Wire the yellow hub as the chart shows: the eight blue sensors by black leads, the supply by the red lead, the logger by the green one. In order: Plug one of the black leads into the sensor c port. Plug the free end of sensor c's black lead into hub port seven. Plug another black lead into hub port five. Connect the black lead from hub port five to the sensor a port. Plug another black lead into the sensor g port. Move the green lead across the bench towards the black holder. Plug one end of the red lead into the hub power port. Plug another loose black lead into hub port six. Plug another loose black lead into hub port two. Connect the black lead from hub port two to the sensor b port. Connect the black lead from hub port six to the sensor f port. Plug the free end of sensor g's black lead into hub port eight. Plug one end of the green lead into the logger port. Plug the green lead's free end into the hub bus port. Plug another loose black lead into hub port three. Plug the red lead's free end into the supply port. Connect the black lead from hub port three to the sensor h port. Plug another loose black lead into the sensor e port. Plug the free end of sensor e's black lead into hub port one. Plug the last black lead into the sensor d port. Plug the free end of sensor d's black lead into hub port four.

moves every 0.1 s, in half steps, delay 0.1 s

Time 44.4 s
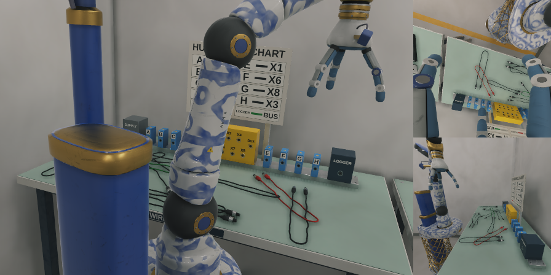C518 R577530439500600500417500556142t500418647i571541647m429541647e512508413

hold
B502505500
B506517500
B511531500
B514539500
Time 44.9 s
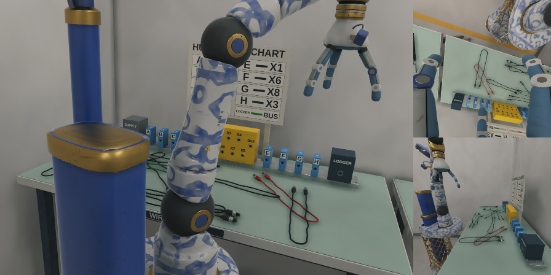C518 R573530445500600501417500556142t500418647i571541647m429541647e508508419

B514538500
B510527500
B505513500
hold
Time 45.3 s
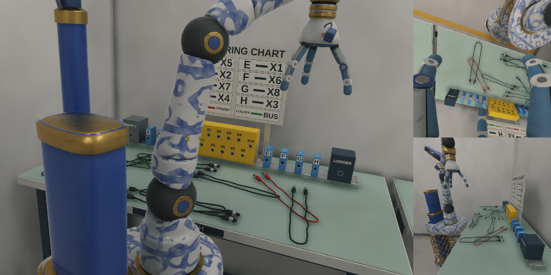C518 R565530455500600500417500556142t500418647i571541647m429541647e501508428

hold
hold
hold
hold
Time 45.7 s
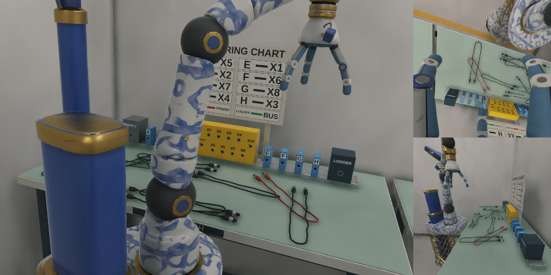C518 R565530455500600500417500556142t500418647i571541647m429541647e501508429

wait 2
R496506509500496500500t500503500i497499500m503499500
R489514518500490498500t500509500i493496500m507496500
R481524530500484498500t500512500i490494500m510494500
R473532541499478496500t500510500i491494500m509494500
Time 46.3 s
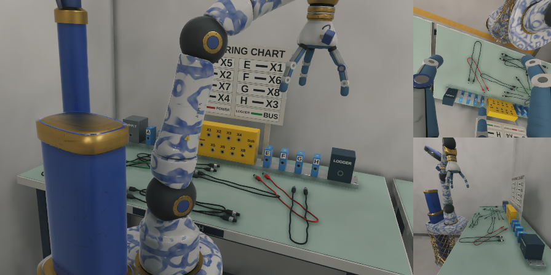C518 R565531457500600500416500553140t500422647i567539647m433539647e500508429

R467540555499472496500t500508500i491495500m509495500
R459546566497468496500t500506500i491495500m509495500
R458548571497466496500t500505500i491495500m509495500
R458550571499464496500t500505500i491495500m509495500
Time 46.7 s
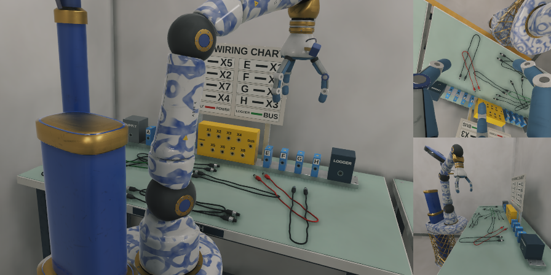C518 R557541469503600499406504533111t500435647i554531647m446531647e493507427

R458548569499464496500t500507500i491495500m509495500
R456548571497464494500t500508500i491495500m509495500
R456548573497464494500t500508500i490494500m510494500
R458548571497466496500t500508500i490494500m510494500
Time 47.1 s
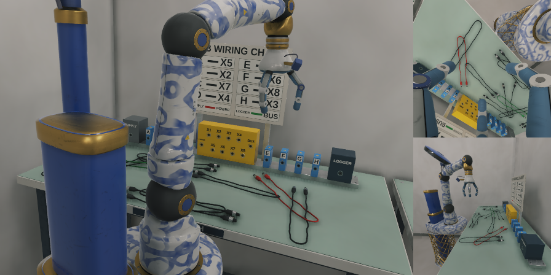C518 R549550482507600498401507511092t500442647i545526647m455526647e491507427

R458548571498466498500t500508500i490494500m510494500
R456548571498464498500t500508500i489494500m511494500
R456548571497464496500t500510500i489494500m511494500
R458548571497466496500t500512499i489493499m511493499
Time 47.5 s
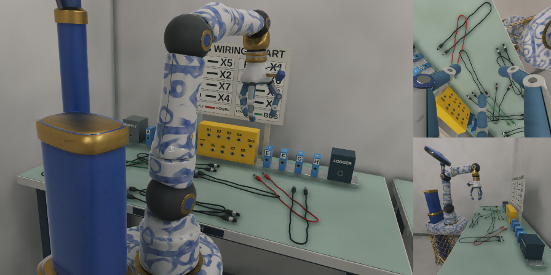C518 R539562499510599497402509481064t500453647i532518647m468518647e493508433

R458546571497466496500t500512499i489494499m511494499
R456548573495464497500t500513500i495497500m505497500
R456548571495464497500t500512500i496498500m504498500
R458548573495466497500t500511500i498499500m502499500
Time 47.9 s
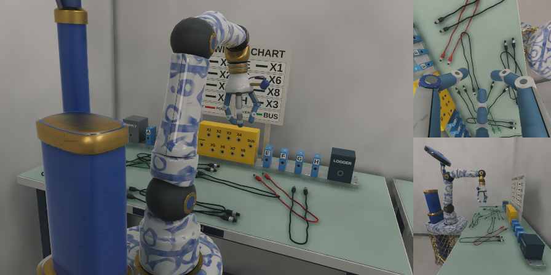C518 R532570513514599496409511460039t500467646i521512646m479512646e495509439

R458548571496466499500t500505498i490494496m510494496
R458550569496466499500t500501500i499499500m501499500
R458552569493464497500t500503499i497498499m503498499
R458552571493464497500t500512496i489494494m511494494
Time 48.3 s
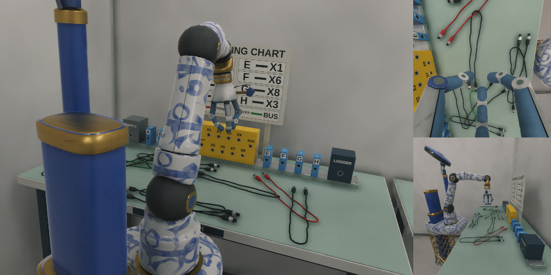C518 R523581528517598495422510438024t500476646i516509645m484509645e498513451

R458554571493464497500t500502501i502501501m498501501
R459556566494466499500t500503499i495497498m505497498
R461558564494466499500t500495503i508505504m492505504
R463560566493466497500
